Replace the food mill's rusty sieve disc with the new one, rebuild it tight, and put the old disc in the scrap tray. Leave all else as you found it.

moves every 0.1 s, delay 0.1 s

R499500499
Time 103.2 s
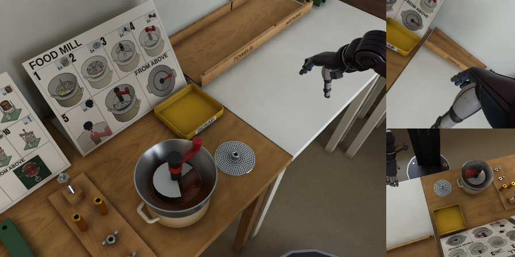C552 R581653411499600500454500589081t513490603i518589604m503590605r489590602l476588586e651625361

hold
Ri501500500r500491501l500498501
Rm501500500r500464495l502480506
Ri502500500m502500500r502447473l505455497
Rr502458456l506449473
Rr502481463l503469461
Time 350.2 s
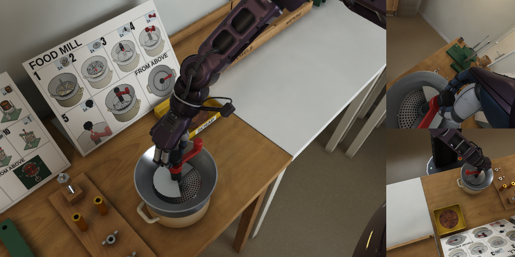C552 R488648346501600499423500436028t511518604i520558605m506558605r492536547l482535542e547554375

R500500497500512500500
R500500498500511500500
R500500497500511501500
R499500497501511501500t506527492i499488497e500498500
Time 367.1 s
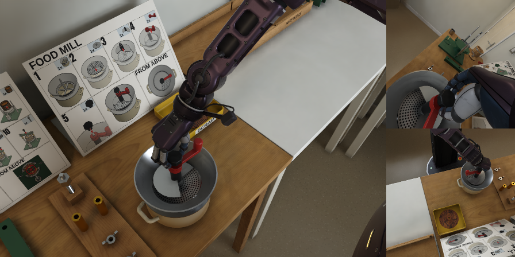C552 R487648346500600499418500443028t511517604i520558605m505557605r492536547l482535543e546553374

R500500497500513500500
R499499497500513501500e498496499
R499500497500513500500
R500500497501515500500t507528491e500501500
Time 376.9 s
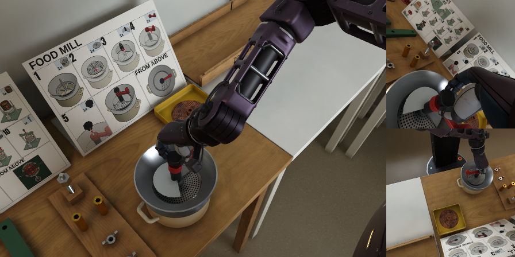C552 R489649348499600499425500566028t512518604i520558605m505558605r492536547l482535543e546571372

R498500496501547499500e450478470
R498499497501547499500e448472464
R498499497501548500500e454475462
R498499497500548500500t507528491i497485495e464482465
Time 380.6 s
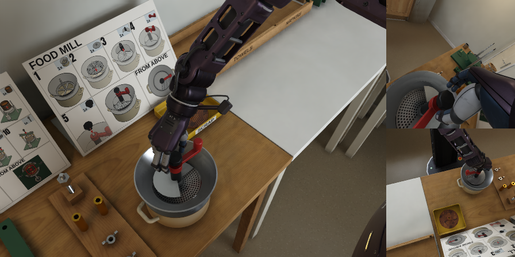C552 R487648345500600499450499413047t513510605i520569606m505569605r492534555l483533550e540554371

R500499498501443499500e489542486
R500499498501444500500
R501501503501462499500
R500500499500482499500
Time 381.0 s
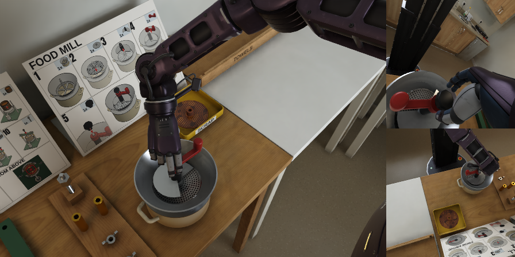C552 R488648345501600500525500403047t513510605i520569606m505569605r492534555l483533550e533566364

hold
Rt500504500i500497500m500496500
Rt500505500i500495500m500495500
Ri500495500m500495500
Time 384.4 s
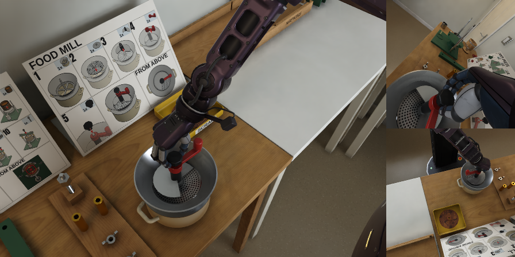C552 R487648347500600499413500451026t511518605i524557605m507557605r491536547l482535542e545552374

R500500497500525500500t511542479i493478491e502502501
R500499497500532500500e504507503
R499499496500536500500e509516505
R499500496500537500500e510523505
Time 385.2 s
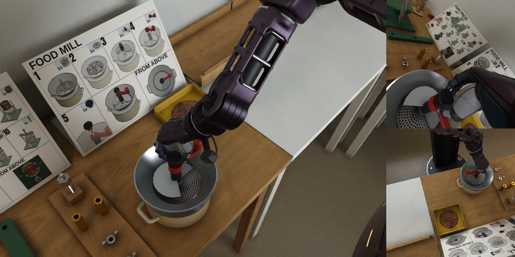C552 R488648348500600499408500539027t515518605i520558606m506555604r491536547l482535542e547562374

R497499495501537500500e482514487
R497499495501532500500e483513487
R496499496500519500500e490508492
R496499496500507501500
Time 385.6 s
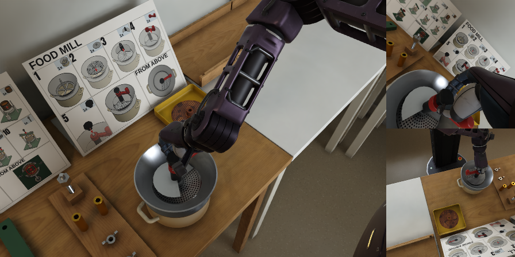C552 R489648348500600500435500576027t515518605i518558606m506556605r491536547l482535542e541566370

hold
Rt505542479
hold
R495499496500507500500
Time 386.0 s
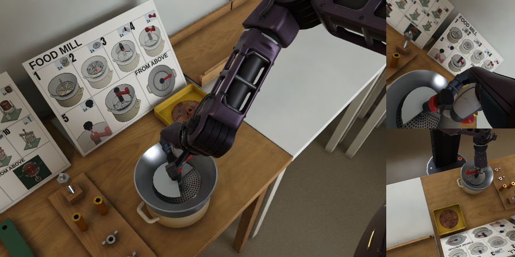C552 R489648348499600500438499578027t515518605i518558606m506556605r491536547l482535542e541567370

R495499495500516500500e484498489
R495499495500522500500e476491484
R495499495500524500500t505541479e476490483
R495499496500525501500e477491482
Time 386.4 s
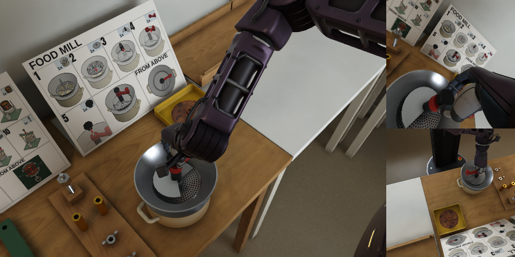C552 R489648348500600500453500588027t514518605i518558606m506556605r491536547l482535542e537566367

R495499496500525501500e477488481
R496499496500518500500e483491485
R496499496500508500500
R496499497
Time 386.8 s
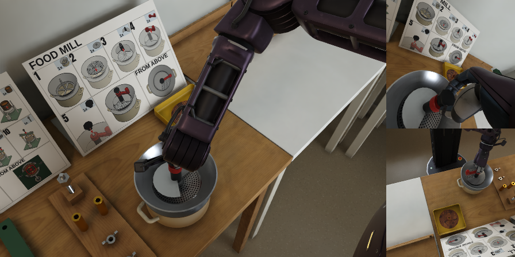C552 R489648347500600501483499599027t511519604i519558606m506557605r491536547l482535542e529562360

Rt509541480m499481491
hold
R496499497500503500500e496499496
R496499497500512500500e490495490
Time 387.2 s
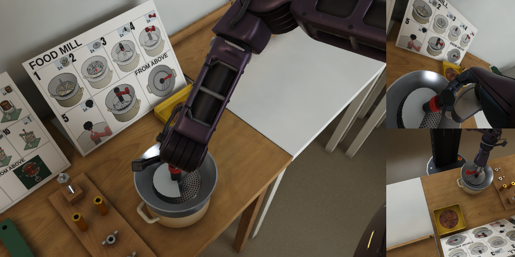C552 R490648347500600501486499599027t511519604i519558606m506557605r491536547l482535542e528562360

R496499497500520501500e486494485
R496499497499524501500e486493485
R496499497499525501500e486495484
R495499498500525500500e487497484
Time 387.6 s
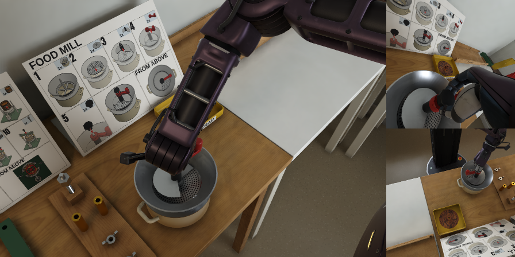C552 R490648347500600501517499599027t511519604i519558606m506557605r491536547l482535542e523560354

R495499498500521500500e490499487
R495499498500513501500e494499492
Re497499496
hold
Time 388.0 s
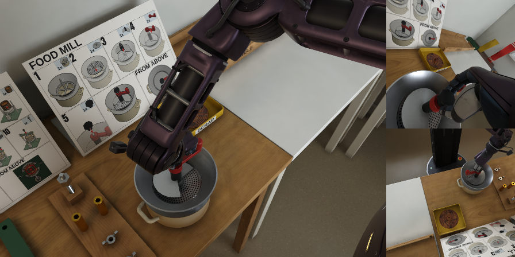C552 R490648347500600501537499593027t511519604i519558606m506557605r491536547l482535542e521559351

hold
Rt508537484i499480493m499484493
Rt503516496i500491498m499493498
Rt500499500i499501500m500501500
Rt500497500i499503500m501503500
Rt501496500i499504500m501504500
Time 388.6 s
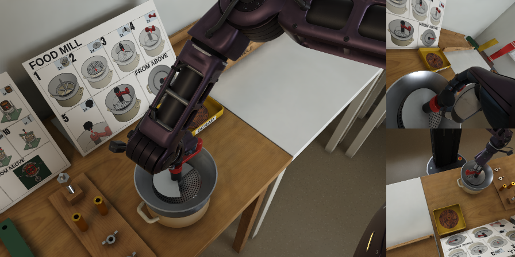C552 R490648347500600502537499593030t510517604i519560606m505559606r491536547l482535542e521559351

Rt502489499i500511499m501511499r500500502l500499503
Rt502492500i500508500m500511499r500499503l500499502
Rt501496500i501504500m500507500r500499506l501498505
R500500498500498500500t500501500m499500500r500499505l500499502
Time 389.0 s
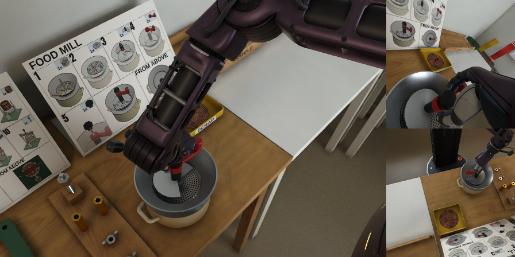C552 R489648347499600501536499593049t512508604i519570606m506570605r491535549l481534545e520559351

R501500499500482500500t500502500r500500503l501498503
R502500500500462500500m500498500r500500502l501499502
R503500500500448499500r500500502e515490520
R502500498499444499500l500500501e528501533
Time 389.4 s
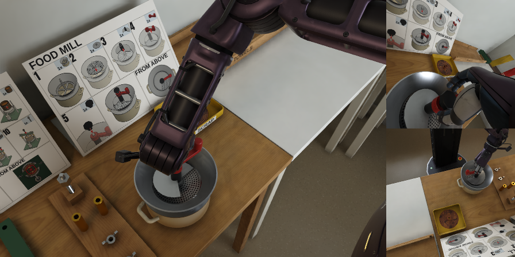C552 R489648347500600501494499600047t512510604i520569606m505569605r491534554l482532549e523556354

R501500498499444500500l500500501e538511539
R500500499499444501500e542511538
R500499499500444501500e547511536
R501500498500443500500e552514534
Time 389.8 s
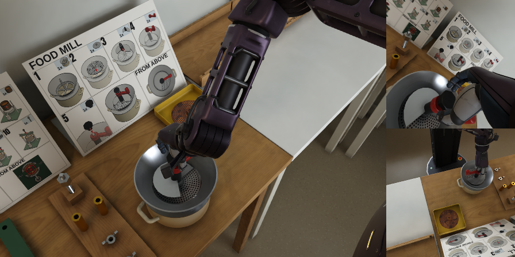C552 R488649347500600500433500574047t512510604i520569606m505569605r491534555l482532549e534558366

R500499499500443500500e552514529
R500499500500443501500e543508521
R500500500499443501500
R498500499499444501500
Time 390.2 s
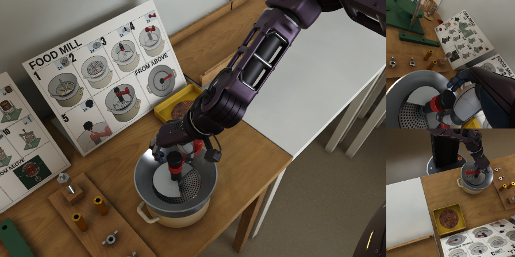C552 R488649347501600500400501506047t512510604i520569606m505569605r491534555l482532549e552563377

R498499499499454501500
R498498500499468500500
R499498500499477500500
R500498500500480500500e489495494
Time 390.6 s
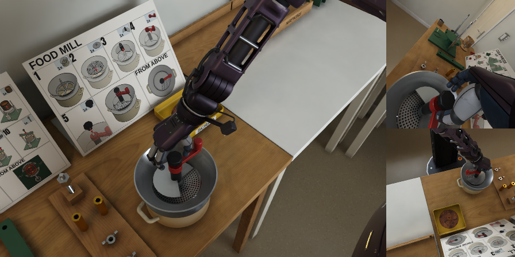C552 R487648346500600499415500448047t512510604i520569606m505569605r491534555l482532549e545552374

R501499499500480500500
R501500499501476499500e494506497
R499500498500463500500
R499500498500452500500
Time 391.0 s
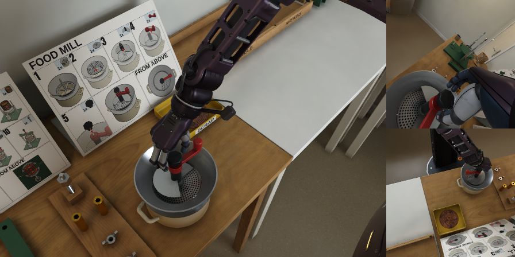C552 R487648346500600499439500421047t512510604i520569606m505569605r491534555l482532549e542554372

R499499498500445500500
R500500498500443500500e490542488
R501500498501443499500
R503501503502452499500
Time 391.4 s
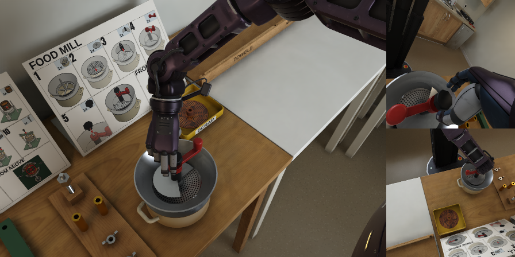C552 R488649345500600500511500401047t512510604i520569606m505569605r491534555l482532549e536566366

R501499498500469499500
hold
hold
Rt500505500i500495499m500495500
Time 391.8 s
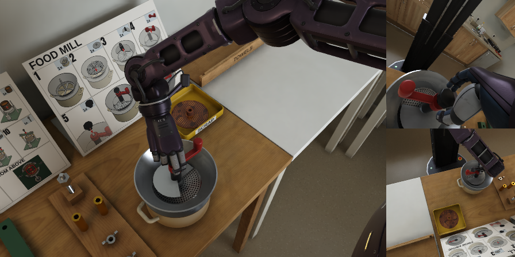C552 R488648345501600500537499407047t512510604i520569606m505569605r491534555l482532549e531568361

R500499499
Rt500505500i500495500m500495500
Rt500504500i500496500m500495500
Rt500504500i500496500m500495500
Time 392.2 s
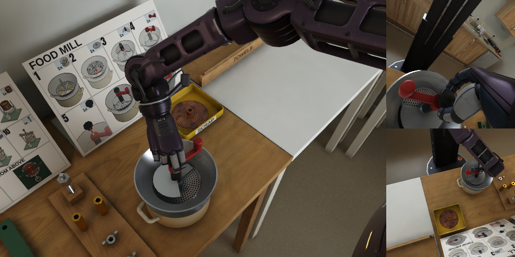C552 R488648345501600500537499407036t512515604i520564605m505563605r491534555l482532549e531568361

Ri500496500m500495500
Rt500504500i500501500m500495500
Rt501509498i499496499m500496498
Rt502525492i499488497m499489495r500500498l500501499
Rt503529490i498485496m499487494l501500498
Rt503528490i498485496m499485494r500500498l501500498
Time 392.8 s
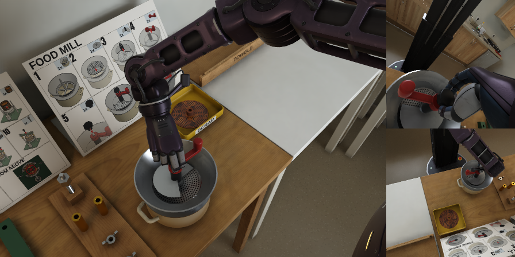C552 R488648345501600500537499407028t513519604i520561605m505559605r491534555l482533549e531568361

Ri498484496m500485495r500500498l501500498
Rt503528490r500500498l500500498
Rt503529489r500500498l500500498
Rt503530489r500500498l500500498
hold
R501500498500509500500r500500498l500501498
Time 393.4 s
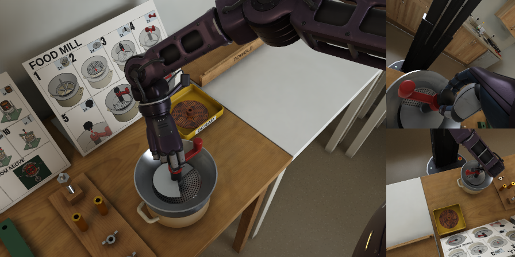C552 R488648345501600500537499407027t512519604i520560605m505558605r492534550l482533545e531568361

R500500499500520500500
R500500499500529501500r500501498
R500500499501531501500t504532487i498484495m500484493l500501499
R501499498500532500500t505535485i498482495m499483493
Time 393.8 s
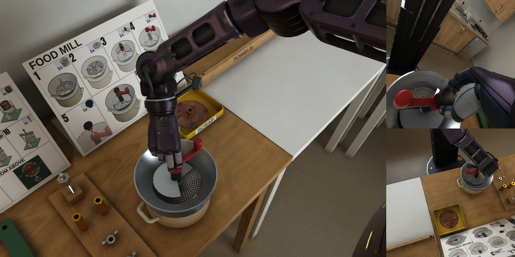C552 R488648346501600500504500400027t511519604i520560605m505558605r492535548l482534543e537566367

R501500498500532500500t506537483i497481494m499482492r500501499
R500500498500532500500t507539481i497480493m499481491l500501500
R500500498500531500500
R500500498500531500500
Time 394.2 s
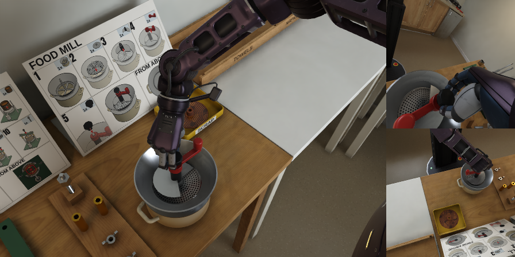C552 R488648346501600500461500408026t511520604i521559605m504557605r492536547l482535543e545562373

R500500498500531500500
R500499498500532501500
R500500497500531501500
R500500497500523500500
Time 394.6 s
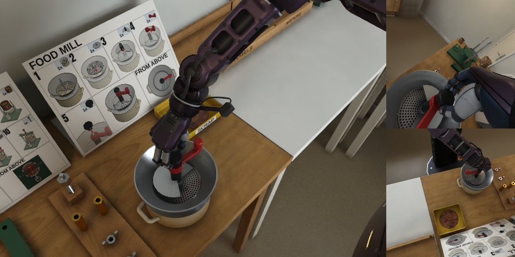C552 R488648346500600499426500433026t510520604i521559605m504557605r492536547l482535543e548556375

hold
hold
Rt511539481
hold
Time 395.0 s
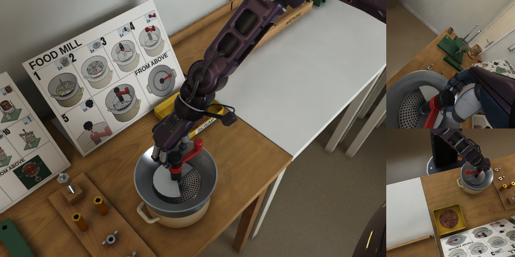C552 R488648346501600499420500440026t508520604i521558605m504557605r492536547l482535543e547554375

R499500498501502500500
R499500497501508500500
R499500497500513500500t511539480m500482492
R498499497500515501500
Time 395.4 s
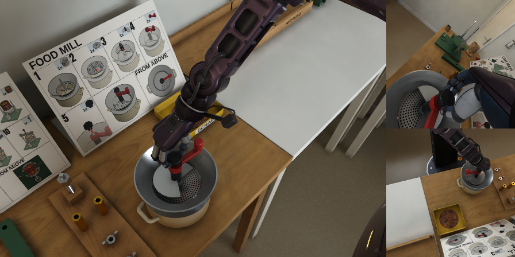C552 R488648346501600499416500446026t509520604i521558605m504557605r492536547l482535543e546553374

R498500497500515501500e498498499
R499500497501516500500t513539480i496481493
R499500497501515499500e500500500
R499500497500510499500
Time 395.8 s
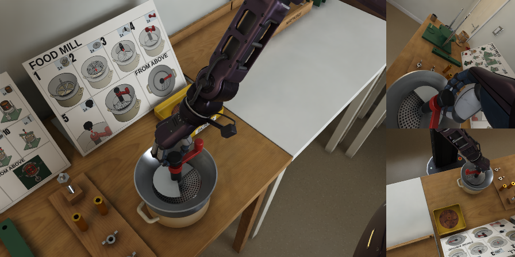C552 R488648347500600499406500466026t508520604i521558605m505557605r492536547l482535543e545551374

R499499497500504500500
hold
R499500497t515540480
hold
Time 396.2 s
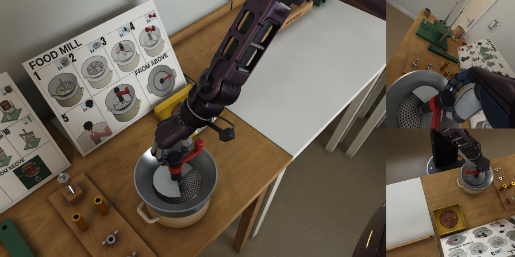C552 R488648347500600499404500471026t508519604i521558605m505557605r492536547l482535543e545551374

R499500497500504500500
R499500496500510500500
R499499496500514500500
R499499496500516500500e504508503
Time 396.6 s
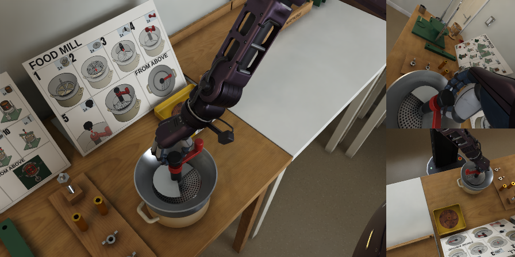C552 R488648347500600499402500482026t509519604i521558605m505557605r492536547l482535543e545551374

R498499496500517500500t516540479i496480493e507511504
R499499496500518500500e506513503
R499499496500514500500e506511503
Re504506502
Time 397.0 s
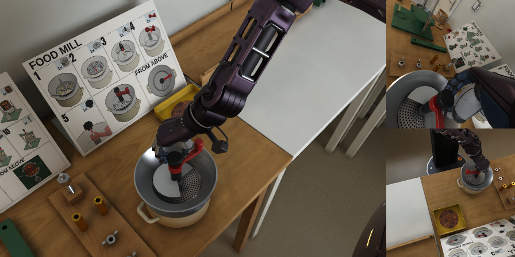C552 R488648347500600499400500503024t506520603i521557605m505556604r492536547l482535543e548555375

hold
hold
R499499496500501500500
R499499495500502500500
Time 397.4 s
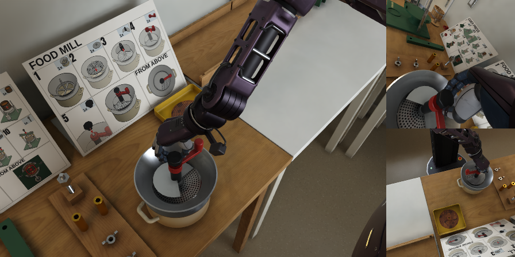C552 R488648348500600499400500505024t506520603i521558605m505556604r492536547l482535543e548556375

R499499494500506500500e502505501
R499499494500510500500e505511502
R498499494500512500500e507517502
R498499494500512500500t520539479i496479492e506518501
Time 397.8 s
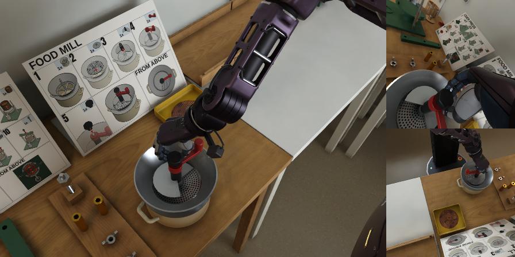C552 R488648348500600499401500514023t506521603i521558605m505555604r492536547l482535543e549558376

R498499493500508500500
R498499493
Rm500487494
hold
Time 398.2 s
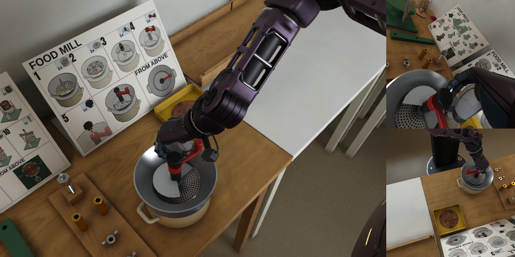C552 R488648348499600500403500523021t507522603i519558605m505553604r492536547l482535543e551562376

hold
Rt511521493i498489497m500493497
Rt499500500i500499500m499500500
Rt500498500i500502500m500502500
Rt502497500i500504500m500504500
Rt505490500i500511500m501511500r500500501l500500501
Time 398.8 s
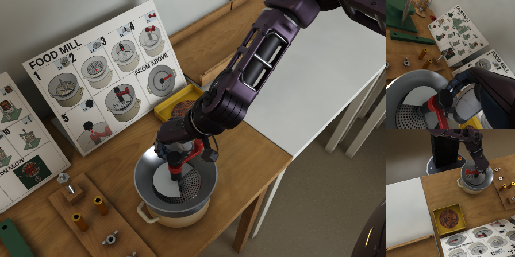C552 R488648348499600500403500524025t503519603i519559605m504555604r492536547l482535543e551562376

Rt508484500i500515500m501519500r500499504l501498504
Rt509484500i501509500r500499503l500499503
Rt505494501m500508500r500498503l500499504
Rt501501501m500500501r500498503l500499503
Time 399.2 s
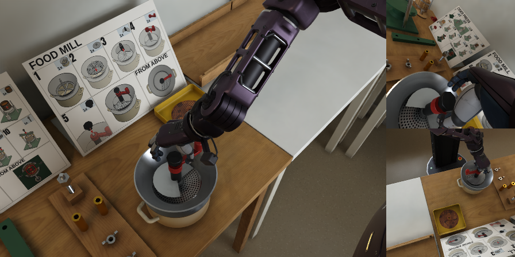C552 R487648346500600499403500523059t512502603i520573605m505574604r492535551l482534546e551562376

hold
R500496498r500500502l501499502
R500490498t500501500e507500503
R500485499r500500501e509499504
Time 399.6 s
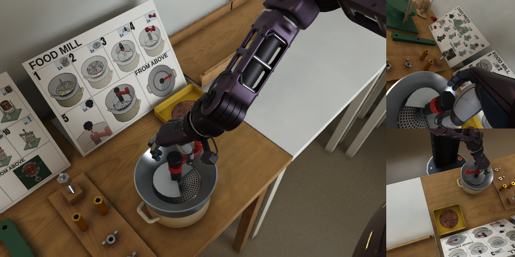C552 R487647347500600499403500523056t512505604i520573605m505573606r492533554l482532549e552562377

R501483499r500500501e507492504
R503481498500501500500e504487503
R506480495500502500500r500501501
R509479494500503500500
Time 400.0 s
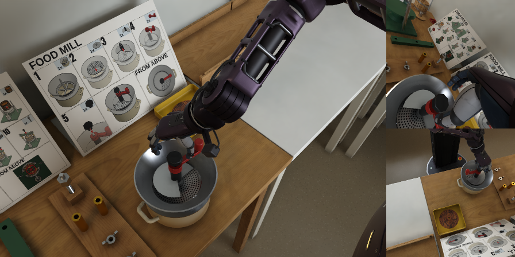C552 R488641346499600499403500524055t512505604i520573605m505573606r492533555l482532550e554558378

R511478494500504500500
R516480492500505500500
R522485488501505500500
R528489486500505500500
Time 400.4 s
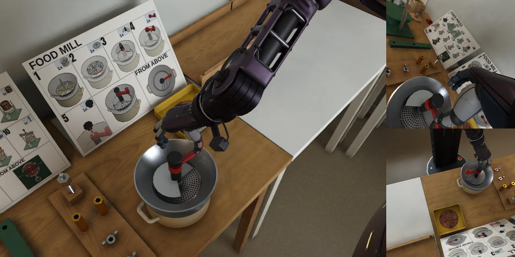C552 R493633345499600499404499529055t512505604i520573605m505573606r492534555l482532550e557555379

R530491485500506499500e511500504
R531492486500506499500e510501503
R530492486500506500500e508501502
R530492486500506500500
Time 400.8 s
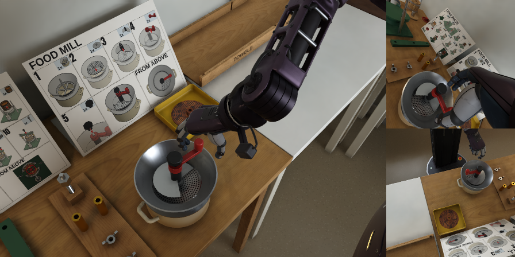C552 R506629339499600499407499537055t512505604i520573605m505573606r492534555l482532550e563556381

R524493488500505499500
R513497493
hold
R500500498
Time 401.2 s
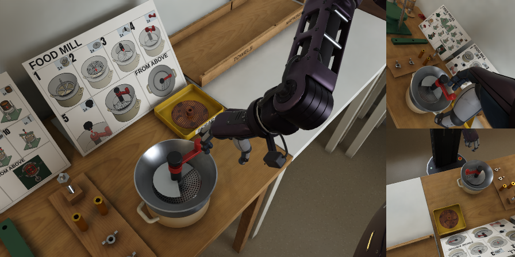C552 R514627336499600499409500542055t512505604i520573605m505573606r492534555l482532550e564557382

hold
hold
hold
hold
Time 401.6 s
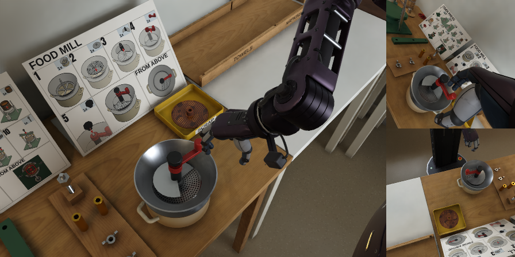C552 R514627336500600499409500542055t512505604i520573605m505573606r492534555l482532550e564557382

R499500499
hold
hold
hold
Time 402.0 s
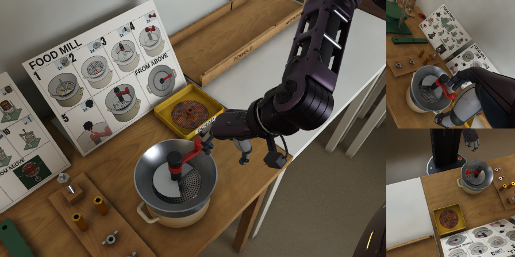C552 R514627336500600499409500542055t512505604i520573605m505573606r492534555l482532550e564557382

hold
hold
hold
hold
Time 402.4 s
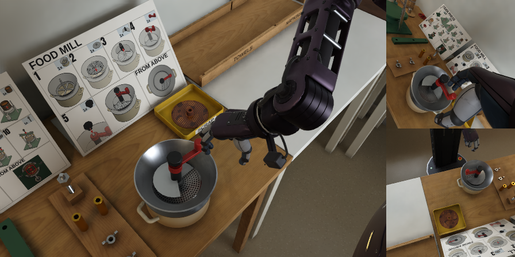C552 R514627336500600499409500542055t512505604i520573605m505573606r492534555l482532550e564557382

done
